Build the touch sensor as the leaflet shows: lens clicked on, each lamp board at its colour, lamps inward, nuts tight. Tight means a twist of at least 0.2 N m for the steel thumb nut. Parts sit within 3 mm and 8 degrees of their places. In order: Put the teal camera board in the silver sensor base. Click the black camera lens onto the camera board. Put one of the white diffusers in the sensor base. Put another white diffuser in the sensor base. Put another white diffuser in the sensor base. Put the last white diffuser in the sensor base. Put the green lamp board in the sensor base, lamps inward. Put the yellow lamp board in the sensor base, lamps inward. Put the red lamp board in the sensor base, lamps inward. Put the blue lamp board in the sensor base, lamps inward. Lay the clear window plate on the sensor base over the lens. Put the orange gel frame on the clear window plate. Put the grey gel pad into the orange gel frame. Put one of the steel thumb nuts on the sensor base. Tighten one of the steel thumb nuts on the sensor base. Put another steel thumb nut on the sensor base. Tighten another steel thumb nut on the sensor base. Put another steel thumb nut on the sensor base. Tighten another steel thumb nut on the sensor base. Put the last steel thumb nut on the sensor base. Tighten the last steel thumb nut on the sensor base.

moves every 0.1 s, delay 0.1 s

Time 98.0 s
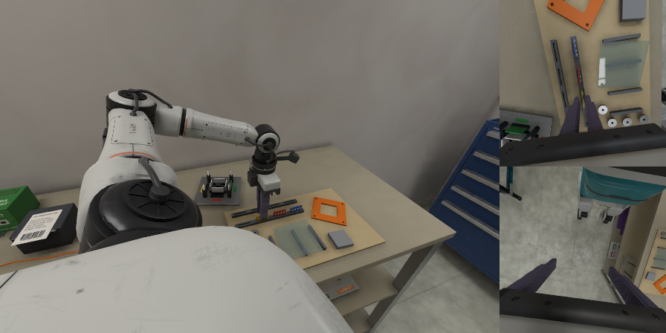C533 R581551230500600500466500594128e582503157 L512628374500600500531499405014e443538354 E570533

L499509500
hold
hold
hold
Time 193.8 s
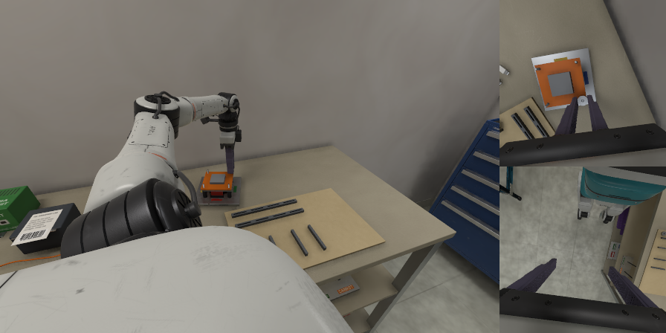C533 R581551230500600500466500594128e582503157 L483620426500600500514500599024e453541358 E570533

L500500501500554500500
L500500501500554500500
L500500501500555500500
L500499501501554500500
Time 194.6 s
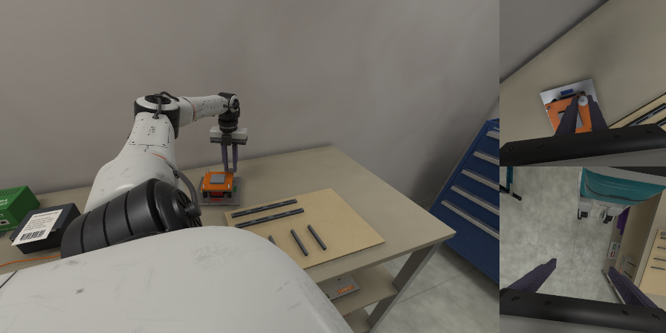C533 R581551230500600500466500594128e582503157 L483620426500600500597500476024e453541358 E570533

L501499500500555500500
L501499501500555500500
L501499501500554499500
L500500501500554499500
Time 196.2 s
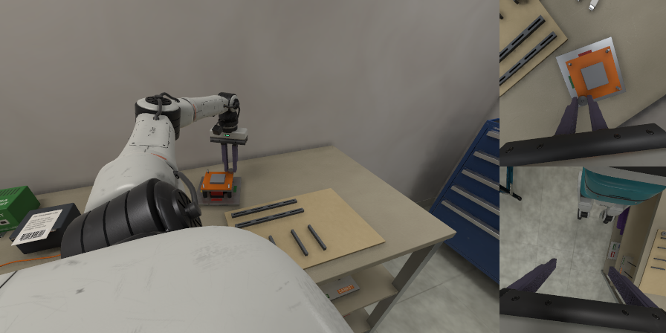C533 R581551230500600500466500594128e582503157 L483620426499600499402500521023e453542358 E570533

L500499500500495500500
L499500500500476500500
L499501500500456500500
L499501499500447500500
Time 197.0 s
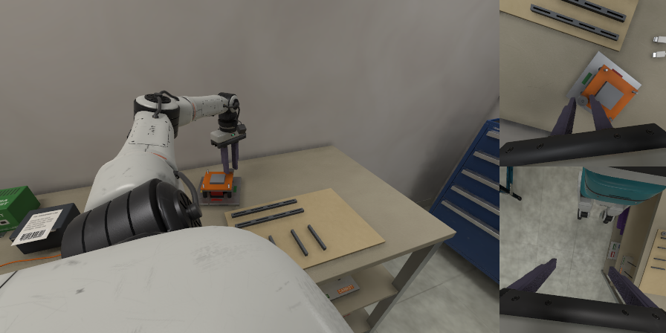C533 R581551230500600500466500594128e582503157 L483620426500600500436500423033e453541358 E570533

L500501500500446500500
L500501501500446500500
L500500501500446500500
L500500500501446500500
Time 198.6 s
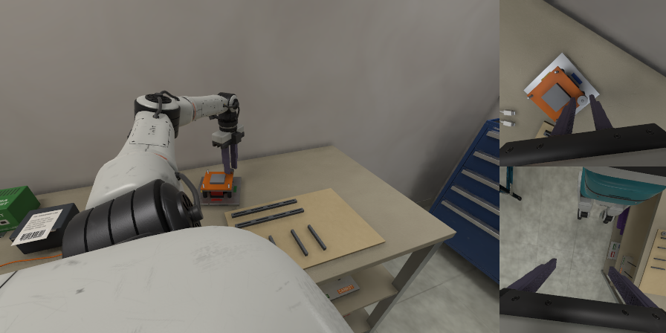C533 R581551230500600500466500594128e582503157 L483620426500600500547500588033e453541358 E570533

L500499500500446501500
L500499500500446501500
L500500500500450500467
L500501500500469500500
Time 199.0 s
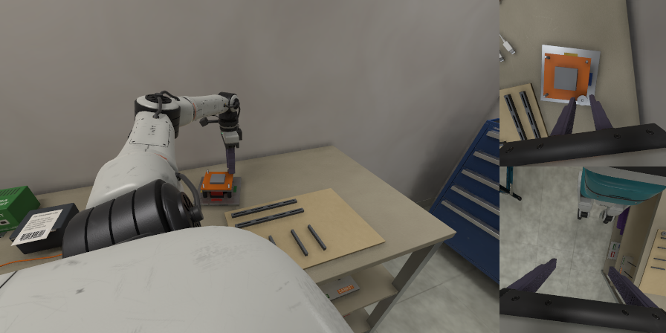C533 R581551230500600500466500594128e582503157 L483619426499600500466500594033e453541358 E570533

hold
L500500500
hold
hold
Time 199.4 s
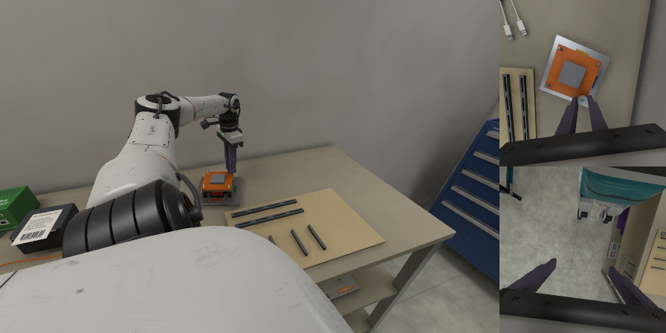C533 R581551230500600500466500594128e582503157 L483620426499600500450499587023e453541358 E570533

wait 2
L499500500500523500500
L499500500500545500500
L499500500500552500500
L500500500500553500500
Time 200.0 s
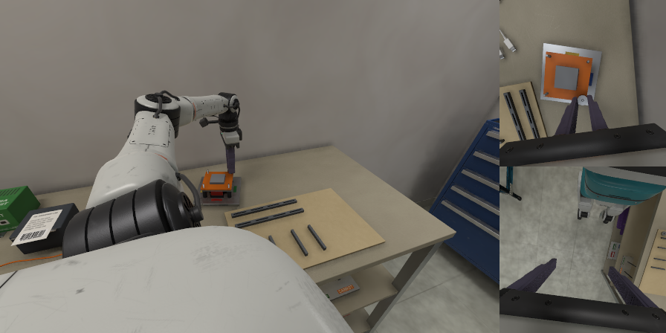C533 R581551230500600500466500594128e582503157 L483620426500600500482500598023e453541358 E570533

L500500500500554500500
L499500501500554500500
L499500501500553500500
L500500502501553500500
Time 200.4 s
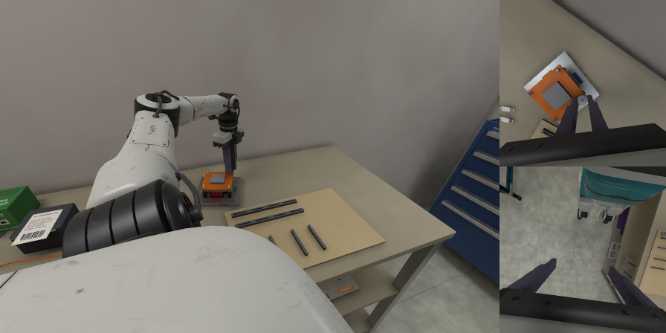C533 R581551230500600500466500594128e582503157 L483620426500600500560500580023e453541358 E570533

L500500502501553500500
L501500502501553500500
L501500502501553500500
L502500502501554500500
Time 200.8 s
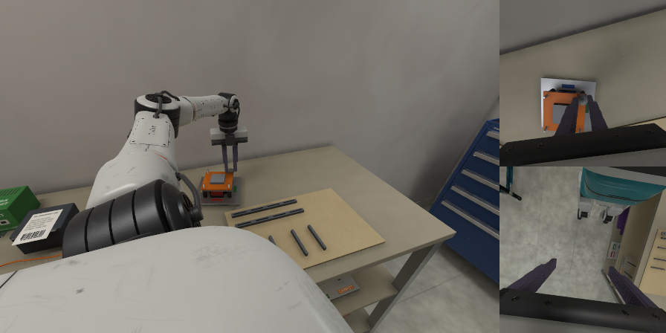C533 R581551230500600500466500594128e582503157 L483620426500600500599500511023e453541358 E570533

L502500502500554500500
L502500502500553499500
L502500502500553499500
L502499501501553499500
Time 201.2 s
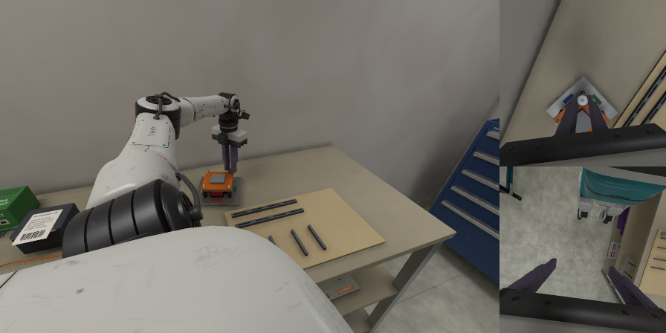C533 R581551230500600500466500594128e582503157 L483620426499600499576500435023e453541358 E570533

L502500501500553499500
L502500501500554499500
L502500500500554499500
L502500500500553499500
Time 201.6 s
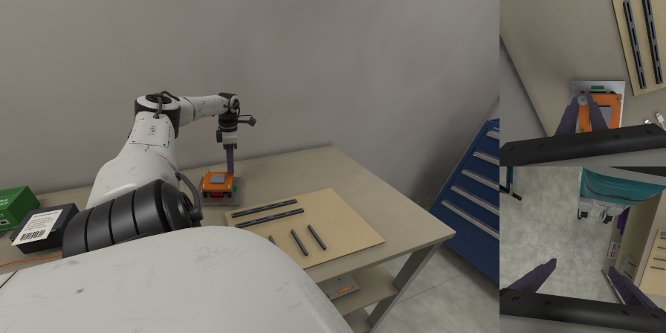C533 R581551230500600500466500594128e582503157 L483620426499600500504500400023e453541358 E570533

L502500500500553499500
L502500500500551500500
L501500500500532500500
L501500500500511500500
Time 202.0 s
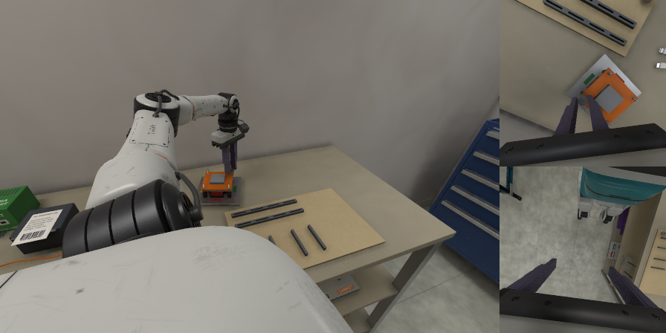C533 R581551230500600500466500594128e582503157 L483620426500600500432500427026e453540358 E570533

L500500501
hold
L500500501500503500500
L500500501500516500500
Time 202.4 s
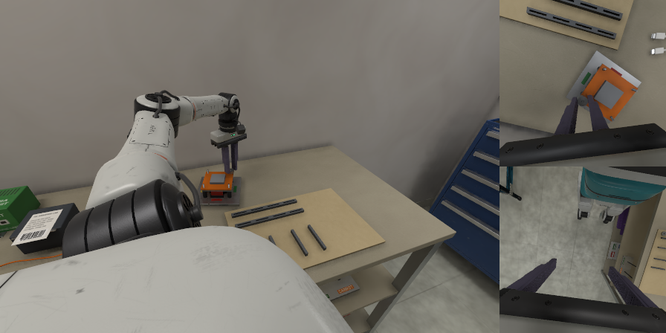C533 R581551230500600500466500594128e582503157 L483620426500600500425500434025e453541358 E570533

L500500501500527500500
L501500500500520499500
L501500500
hold
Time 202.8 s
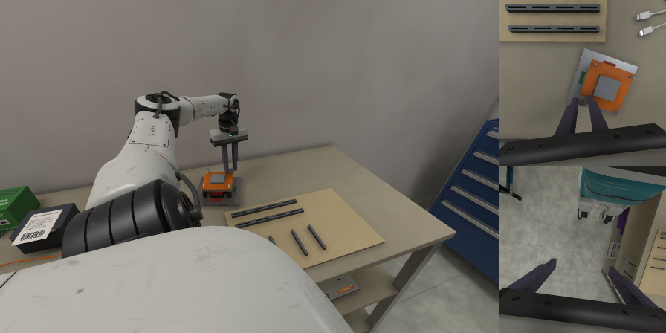C533 R581551230500600500466500594128e582503157 L483620426500600500410500457024e453541358 E570533

hold
L501500501500505500500
L501500501500510500500
L501500501500508500500
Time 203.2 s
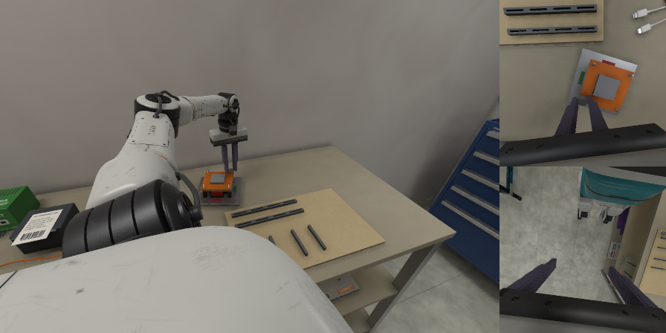C533 R581551230500600500466500594128e582503157 L483620426500600499408500460024e453541358 E570533

hold
L501500500501502500500
hold
hold
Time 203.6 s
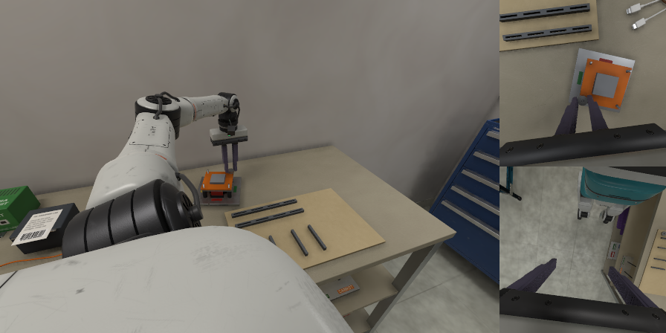C533 R581551230500600500466500594128e582503157 L483620426500600500406500466023e453541358 E570533

L501499500500507500500
L501499500500512500500
L501499500500509500500
hold
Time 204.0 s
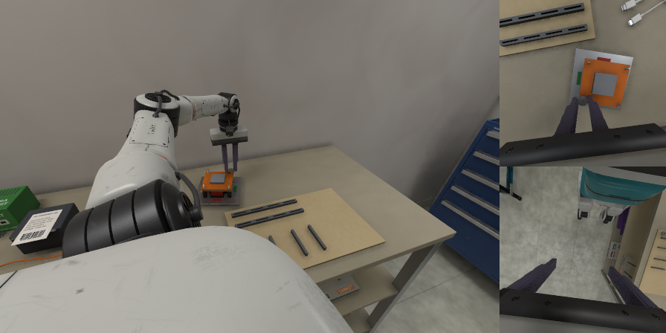C533 R581551230500600500466500594128e582503157 L483620426499600500403499474024e453540358 E570533

hold
L500499501500507499500
L500500501500512499500
L500500501500508500500
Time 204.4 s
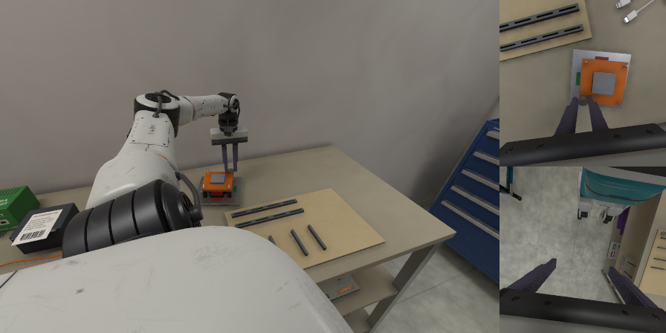C533 R581551230500600500466500594128e582503157 L483620426500600500402500480024e453540358 E570533

hold
hold
L500500500500501500515
L500500500500501500508
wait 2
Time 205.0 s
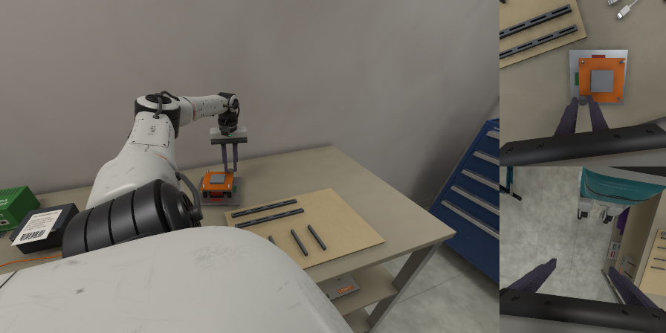C533 R581551230500600500466500594128e582503157 L483620426500600500401500486025e453541358 E570533

hold
hold
L500499500
L501494499
L501487497500498500497
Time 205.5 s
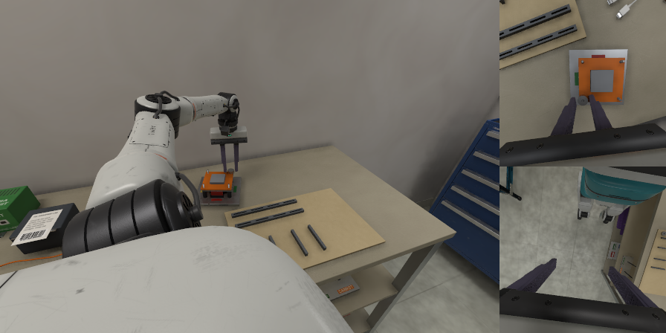C533 R581551230500600500466500594128e582503157 L483619426500600500401500487033e453541358 E570533

L502480492500493500507
L503478486500487500500
L504483478500484500500
L505490471500482499500
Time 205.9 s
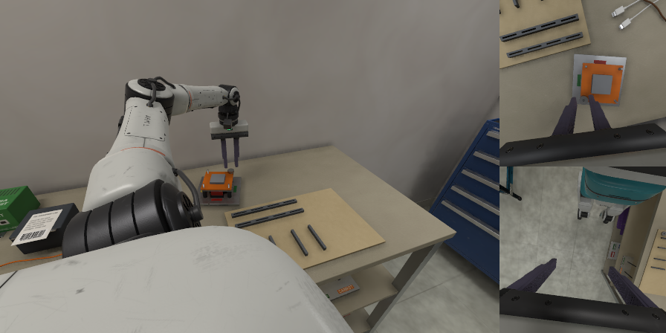C533 R581551230500600500466500594128e582503157 L484612423499600500403500477030e451531357 E570533

L505496468499482499500
L506500467499482500500
L507502467499482500500
L507501468499482499500
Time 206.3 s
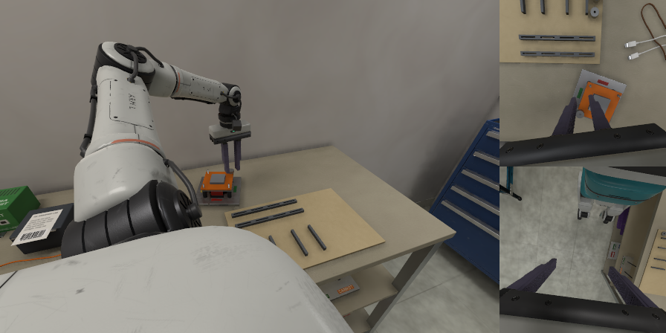C533 R581551230500600500466500594128e582503157 L486609409499600500413500451030e446517351 E570533

L507500467499482499500
L507499465499482500500
L507499465500482500500
L507499465500481500500
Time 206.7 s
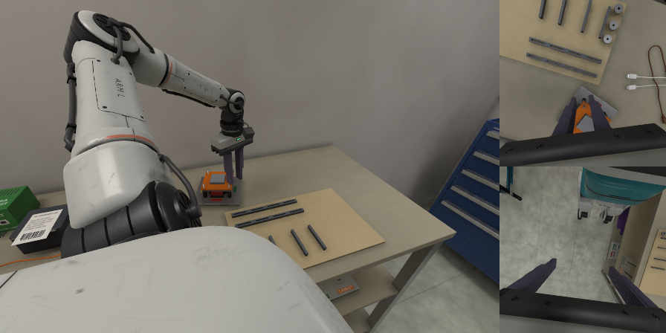C533 R581551230500600500466500594128e582503157 L489610394500600500430500429030e444508345 E570533

L506500465499481500500
L506501465499482500500
L506501466499482499500
L506501467499482499500
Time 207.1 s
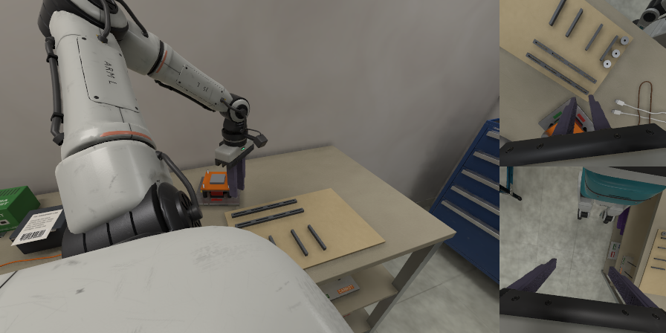C533 R581551230500600500466500594128e582503157 L492610379499600500453500412030e445499340 E570533

L506501467499482500500
L507502467500482500500
L507506469500482500500
L506512471499482500500e507497501
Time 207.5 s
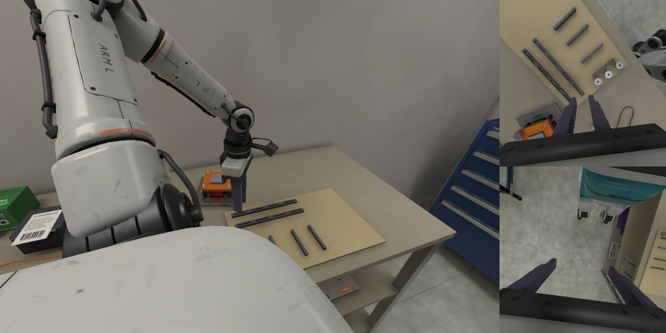C533 R581551230500600500466500594128e582503157 L495610364500600500479500402030e448491335 E570533

L505519475499482499500e509503507
L504526480500482499500e520502511
L502529487500483500500
L502528493500485500500
